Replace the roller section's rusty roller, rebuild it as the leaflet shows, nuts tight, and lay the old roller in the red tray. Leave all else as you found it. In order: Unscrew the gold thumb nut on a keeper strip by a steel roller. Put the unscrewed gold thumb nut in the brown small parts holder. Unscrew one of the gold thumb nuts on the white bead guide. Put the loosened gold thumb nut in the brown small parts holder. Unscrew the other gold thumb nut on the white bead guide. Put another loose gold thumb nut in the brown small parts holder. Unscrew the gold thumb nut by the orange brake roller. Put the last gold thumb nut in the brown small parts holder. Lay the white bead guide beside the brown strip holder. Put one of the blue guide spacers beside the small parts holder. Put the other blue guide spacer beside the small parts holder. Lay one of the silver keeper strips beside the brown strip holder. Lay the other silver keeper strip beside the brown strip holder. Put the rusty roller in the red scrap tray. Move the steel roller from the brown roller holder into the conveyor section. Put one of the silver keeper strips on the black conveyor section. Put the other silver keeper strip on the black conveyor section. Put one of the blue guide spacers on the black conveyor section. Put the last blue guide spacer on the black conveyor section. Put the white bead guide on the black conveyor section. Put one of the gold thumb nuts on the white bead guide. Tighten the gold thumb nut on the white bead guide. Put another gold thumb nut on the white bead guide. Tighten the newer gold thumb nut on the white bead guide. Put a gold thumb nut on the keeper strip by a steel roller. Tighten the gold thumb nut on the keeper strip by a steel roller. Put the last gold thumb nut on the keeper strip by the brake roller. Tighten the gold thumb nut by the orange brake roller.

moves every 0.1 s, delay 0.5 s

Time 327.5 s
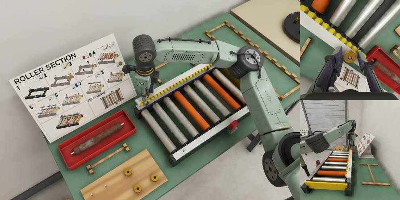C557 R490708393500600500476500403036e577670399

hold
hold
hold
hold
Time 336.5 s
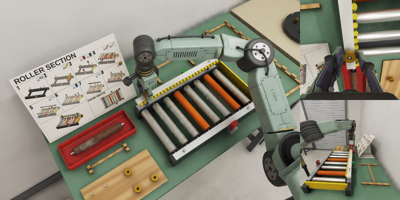C557 R490708393500600500554500416036e580657395

R500500500500461499500e498508503
R500500500500471500500
R500500500500484500500
hold
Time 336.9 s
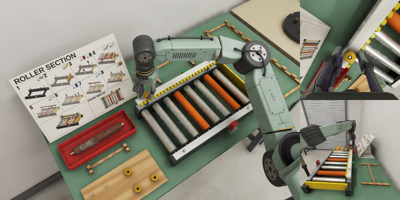C557 R490708393500600500596500471036e579662397

hold
R500500499500501500480
hold
R500500500
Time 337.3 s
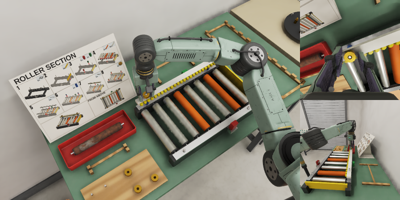C557 R490708393500600500597500523036e578665398

hold
hold
hold
hold
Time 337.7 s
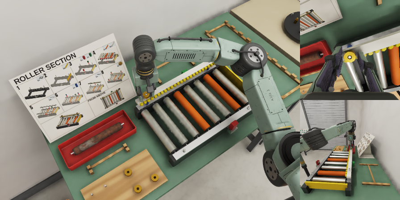C557 R490708393500600500597500524034e578666399

hold
hold
hold
R500500500500521500500e501494497
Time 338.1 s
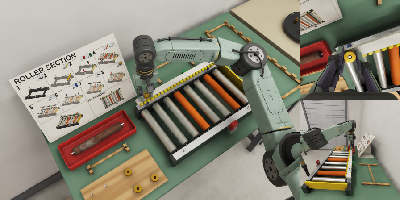C557 R490708393500600500597500524026e578666399

R500500500500539500500
R500500500500529500500
R500500501500512500500
hold
hold
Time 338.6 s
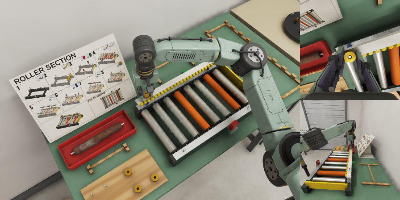C557 R490708393500600500597500524026e578666399

R500500500500521500500e501493498
R500500500500539500500
R500499500500528500500
R501499500500511499500
